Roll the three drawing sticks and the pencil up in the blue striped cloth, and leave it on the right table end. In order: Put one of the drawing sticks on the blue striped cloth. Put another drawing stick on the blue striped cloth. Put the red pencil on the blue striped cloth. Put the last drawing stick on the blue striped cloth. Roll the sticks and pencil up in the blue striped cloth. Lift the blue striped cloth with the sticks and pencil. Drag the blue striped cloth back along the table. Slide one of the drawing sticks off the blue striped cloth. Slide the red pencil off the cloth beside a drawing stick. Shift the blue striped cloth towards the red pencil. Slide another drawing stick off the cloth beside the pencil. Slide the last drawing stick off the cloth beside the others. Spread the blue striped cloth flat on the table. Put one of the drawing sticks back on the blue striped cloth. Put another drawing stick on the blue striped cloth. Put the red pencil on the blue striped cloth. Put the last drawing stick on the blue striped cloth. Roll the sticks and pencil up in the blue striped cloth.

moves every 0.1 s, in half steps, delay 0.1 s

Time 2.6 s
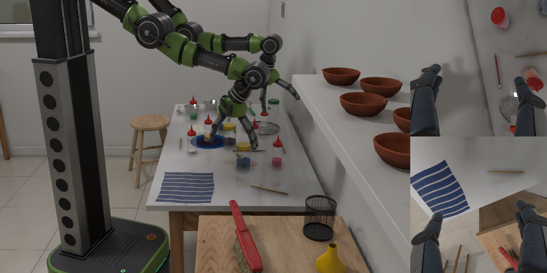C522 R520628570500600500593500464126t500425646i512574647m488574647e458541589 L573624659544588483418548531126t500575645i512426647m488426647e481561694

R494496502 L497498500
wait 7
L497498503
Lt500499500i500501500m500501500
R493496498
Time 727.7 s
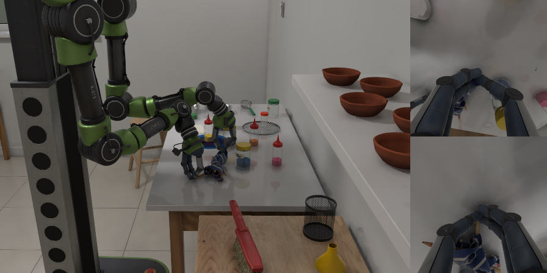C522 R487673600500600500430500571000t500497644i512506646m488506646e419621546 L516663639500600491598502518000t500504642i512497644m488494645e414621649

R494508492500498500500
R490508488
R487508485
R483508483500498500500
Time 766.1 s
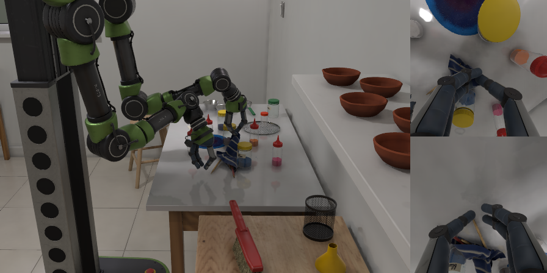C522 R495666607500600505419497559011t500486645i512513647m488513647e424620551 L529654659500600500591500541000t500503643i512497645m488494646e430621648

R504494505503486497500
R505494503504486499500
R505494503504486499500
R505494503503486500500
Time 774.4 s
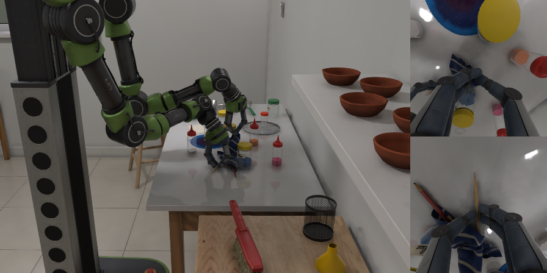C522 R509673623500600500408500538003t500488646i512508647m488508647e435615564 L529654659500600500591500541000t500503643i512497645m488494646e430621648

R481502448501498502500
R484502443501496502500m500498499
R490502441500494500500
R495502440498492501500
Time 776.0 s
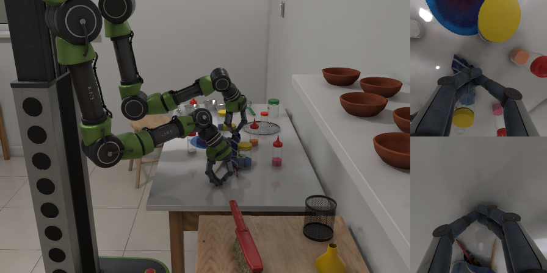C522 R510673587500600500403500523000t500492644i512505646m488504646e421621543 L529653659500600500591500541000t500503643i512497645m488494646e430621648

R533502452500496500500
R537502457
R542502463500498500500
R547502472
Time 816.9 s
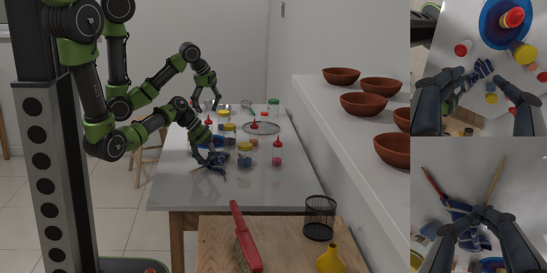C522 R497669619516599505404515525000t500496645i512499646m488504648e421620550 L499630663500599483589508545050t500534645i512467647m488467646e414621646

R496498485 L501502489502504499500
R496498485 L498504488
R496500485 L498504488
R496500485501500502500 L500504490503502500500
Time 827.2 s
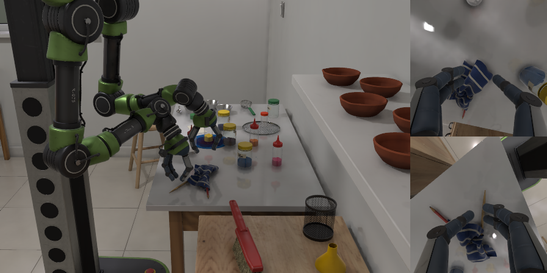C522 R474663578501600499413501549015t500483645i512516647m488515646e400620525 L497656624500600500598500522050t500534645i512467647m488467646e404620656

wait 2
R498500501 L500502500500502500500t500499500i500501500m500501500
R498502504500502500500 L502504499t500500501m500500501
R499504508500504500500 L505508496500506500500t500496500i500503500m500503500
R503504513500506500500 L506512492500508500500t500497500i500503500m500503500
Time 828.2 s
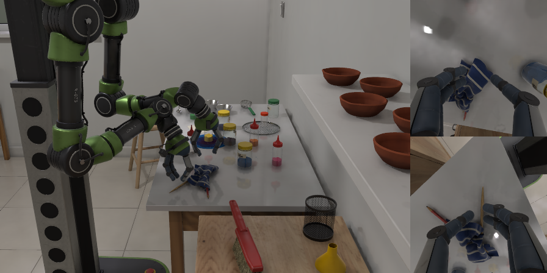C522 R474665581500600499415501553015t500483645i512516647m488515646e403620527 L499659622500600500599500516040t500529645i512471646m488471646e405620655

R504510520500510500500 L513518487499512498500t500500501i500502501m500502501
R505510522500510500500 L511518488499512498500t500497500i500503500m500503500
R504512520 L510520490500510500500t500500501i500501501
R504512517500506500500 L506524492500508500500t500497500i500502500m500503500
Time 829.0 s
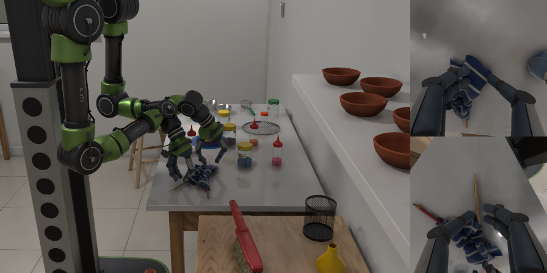C522 R476669587500600499420500560015t500483645i512516647m488515646e408621532 L503667619500600500600500505031t500524645i512476646m488477646e407620654

hold
R500502500
hold
L498500501
hold
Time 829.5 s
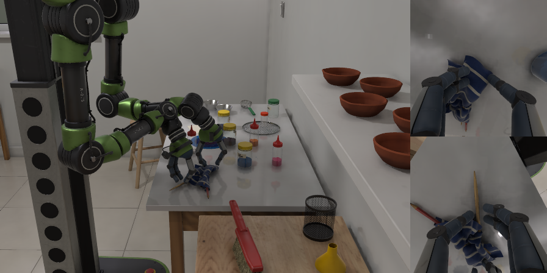C522 R477670588500600499420500560015t500483645i512516647m488515646e408621532 L503669619500600500600500505031t500525645i512476646m488477646e407620654

hold
L497502500
L499504498
L499506498
L499506498
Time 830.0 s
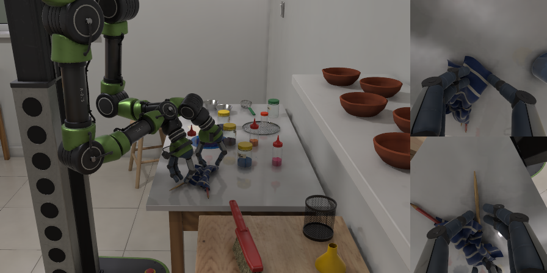C522 R477670588500600499420500560015t500483645i512516647m488515646e408621532 L503670619500600500600500505031t500525645i512476646m488477646e407620654

L498506501
L498506501
L498506501
L499506498
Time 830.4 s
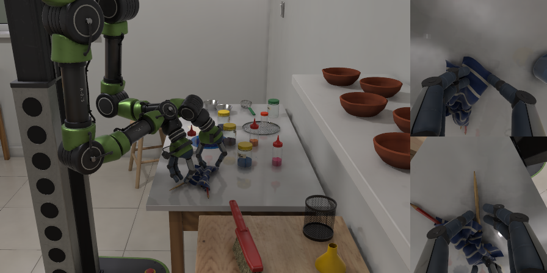C522 R477670588500600499420500560015t500483645i512516647m488515646e408621532 L503671619500600500600500505031t500525645i512476646m488477646e407620654

L499508498
L499508498
L500506500
L498506501
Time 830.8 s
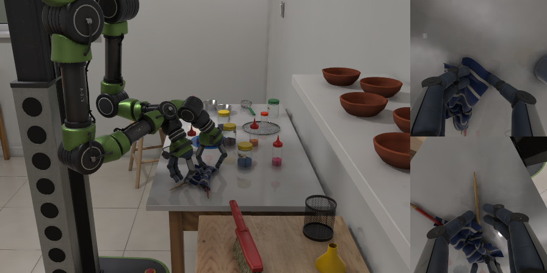C522 R477670588500600499420500560015t500483645i512516647m488515646e408621532 L503672619500600500600500505031t500525645i512476646m488477646e407620654

L498506501
L497508500
L497508500
L500500500
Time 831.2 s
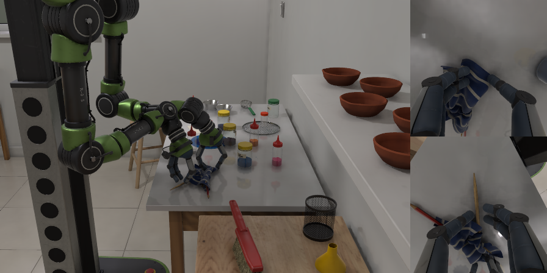C522 R477670588500600499420500560015t500483645i512516647m488515646e408621532 L503673619500600500600500505031t500525645i512476646m488477646e407620654

L498498501m500499501
hold
Lt500501501
L497500500
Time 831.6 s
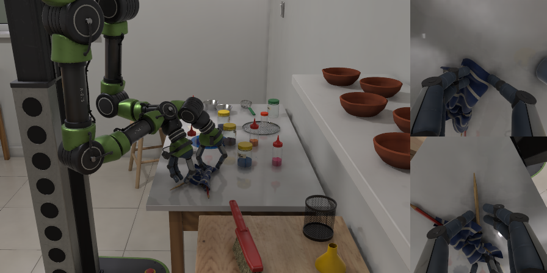C522 R477670588500600499420500560015t500483645i512516647m488515646e408621532 L503673619500600500600500505032t500525645i512476646m488476647e407620654

hold
Lm500499500
Lt500499500m500501500
Lt500496499i500502500m500503499
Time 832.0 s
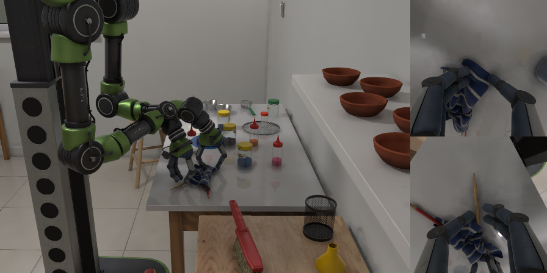C522 R477670588500600499420500560015t500483645i512516647m488515646e408621532 L503673619500600500600500505032t500526646i512476646m488476647e407620654

L499502498t500490497i500506499m500507498
L497504500t500486495i500510497m500511497
Lt500488496i500510498
Lt500494498i500506499m500506499
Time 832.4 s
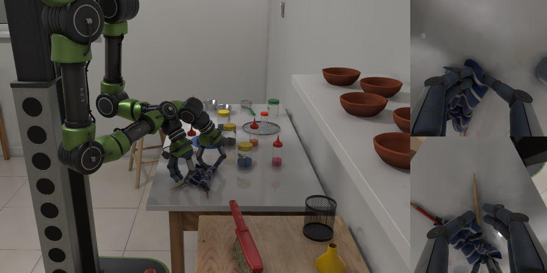C522 R477670588500600499420500560015t500483645i512516647m488515646e408621532 L503673619500600500600500505014t500515642i512483645m488484645e407620654

L500500500t500500501i500501500m500502500
L500502500t500503502i500499501m500500501
L500504500t500503503i500498502m500498502
L500506500t500503502i500498502
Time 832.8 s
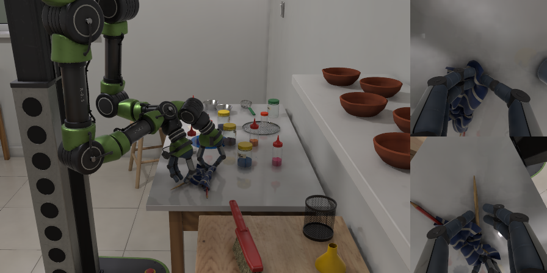C522 R477670588500600499420500560015t500483645i512516647m488515646e408621532 L503673619500600500600500505009t500513643i512486644m488487644e407620654

Lt500503502m500498502
L497506500i500497501m500498501
Lt500503502i500498502m500498502
L497504500t500501501i500499501m500499501
Lt500498500i500502500m500502500
Lt500494498i500505499m500504499
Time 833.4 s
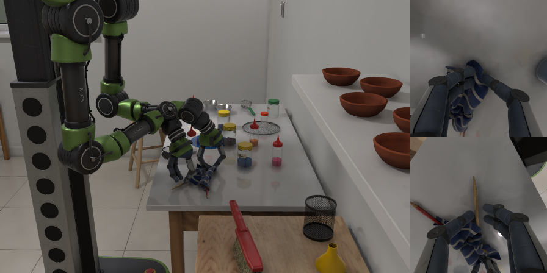C522 R477670588500600499420500560015t500483645i512516647m488515646e408621532 L503673619500600500600500505011t500514644i512486646m488487646e407620654

Lt500495498i500504499
Lt500492497i500507498m500507498
Lt500491496i500508497m500508497
Lt500486493i500511495m500512495
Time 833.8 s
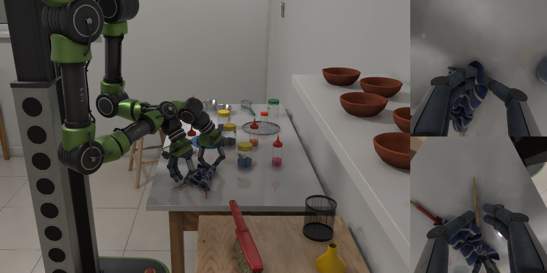C522 R477670588500600499420500560015t500483645i512516647m488515646e408621532 L503673619500600500600500505001t500509643i512490645m488490644e407620654

Lt500486493i500511495m500511495
L498502501i500509496
Lm500512495
L498504501
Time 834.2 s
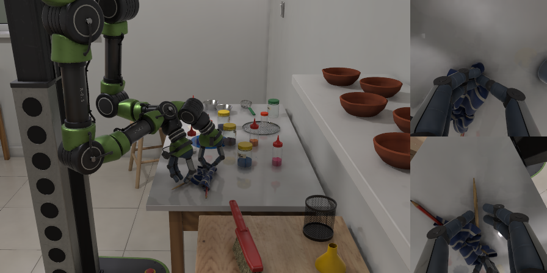C522 R477670588500600499420500560015t500483645i512516647m488515646e408621532 L503674619500600500600500505000t500505641i512495643m488493644e407620654

Li500509496
hold
hold
Lt500487493
Li500507497
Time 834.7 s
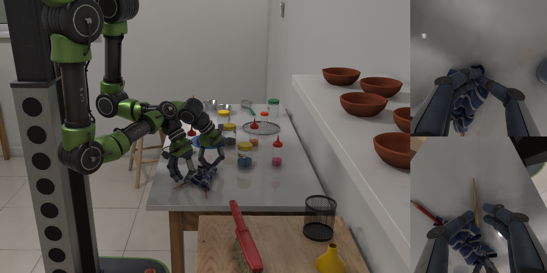C522 R477670588500600499420500560015t500483645i512516647m488515646e408621532 L503674619500600499600500505000t500505641i512497642m488493643e407620654

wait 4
R500504497
R502508496
R502510496
R503510497
R502508499
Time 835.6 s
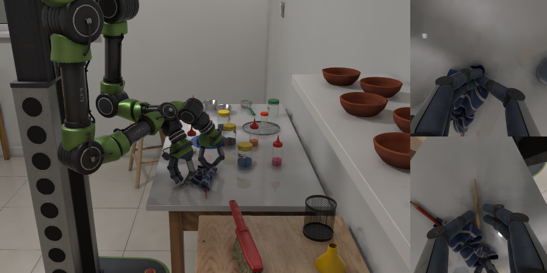C522 R477671587500600499420500560015t500483645i512516647m488515646e408621532 L503674619500600499600500505000t500505641i512498642m488493643e407620654

R502508499
R500508500
R499508498
R497508500
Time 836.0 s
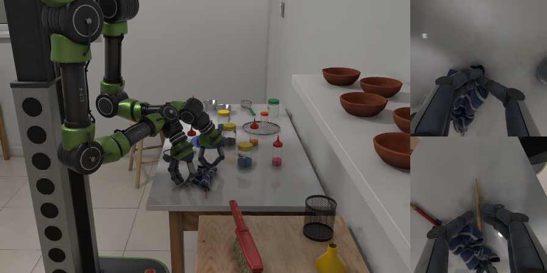C522 R478673587500600499420500560015t500483645i512516647m488515646e408621532 L503674619500600499600500505000t500505641i512498642m488493643e407620654

R497508500
R500500500t500501500i500499500 L500500500
Rt500504499i500497499m500497499
Rt500505499i500496499
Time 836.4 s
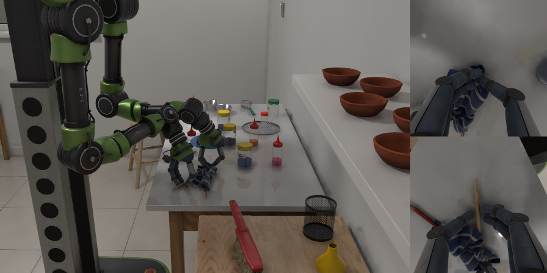C522 R478673587500600499420500560015t500484645i512515646m488515646e408621532 L503674619500600499600500505000t500505641i512498642m488493644e407620654

Rm500496499
R497498500t500503499i500497499
L497500500m500513495
Rt500497501i500503501m500503501
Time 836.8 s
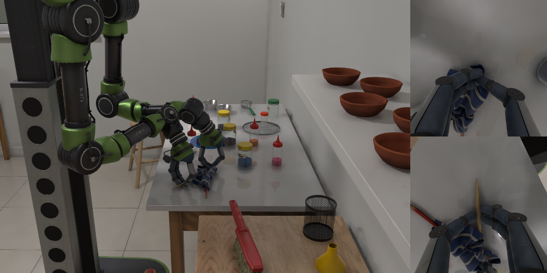C522 R478673587500600499420500560006t500488644i512511645m488511645e408621532 L503674619500600500600500505000t500505641i512498642m488492644e407620654

Ri500502501m500503501
Lt500487493i500507497
Rt500504499i500496499m500497499
R499502498t500503501i500497501m500497501
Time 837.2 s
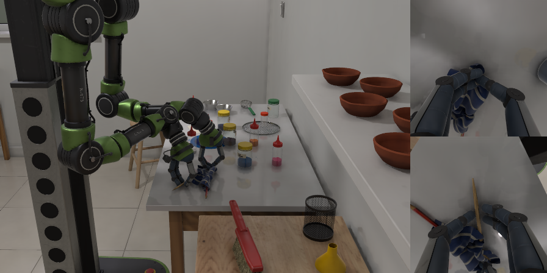C522 R478673587500600499420500560011t500485645i512513646m488513646e408621532 L503674619500600500600500505000t500505641i512498642m488493644e407620654

Rt500503501i500497501m500497501
Rt500503499i500497499m500498499
R497504500t500510495i500492496m500492496
R498506501t500514493i500489495m500490495
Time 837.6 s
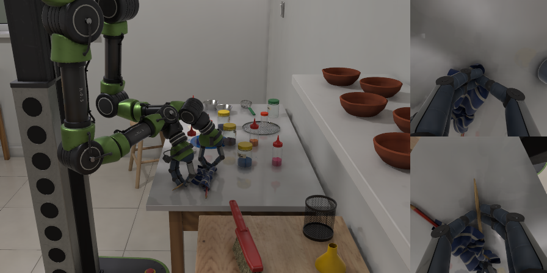C522 R478673587500600499420500560005t500489645i512510646m488511646e408621532 L503674619500600500600500505000t500505641i512498642m488493644e407620654

R498506501t500510495i500492497m500492497
Rt500510496i500492497m500491497
hold
R500506500
hold
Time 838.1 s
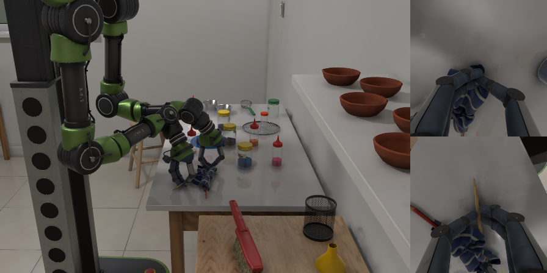C522 R477673587500600499420500560002t500490644i512509645m488509645e408621532 L503674619500600500600500505000t500505641i512498642m488493644e407620654

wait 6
L500500500
L501498502
L501496502
L503492503
L503490503
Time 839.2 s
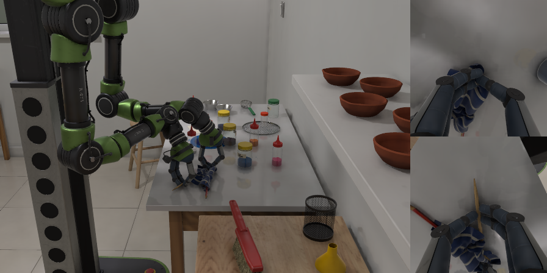C522 R477673587500600499420500560002t500490644i512509645m488509645e408621532 L503673619500600500600500505000t500504641i512498642m488493644e407620654

L502488506t500487493
L502486506
L504486507
L504488507
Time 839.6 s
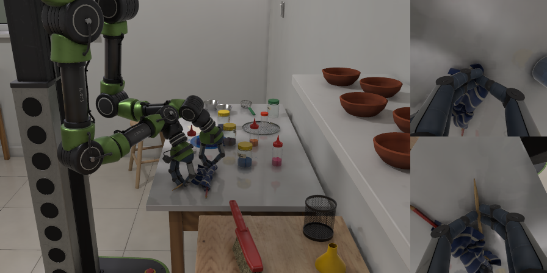C522 R477673587500600499420500560002t500490644i512509645m488509645e408621532 L503671620500600500600500505000t500504641i512498643m488493644e407620654

L504490507
L505492509
L506494511
L507496512500498500500
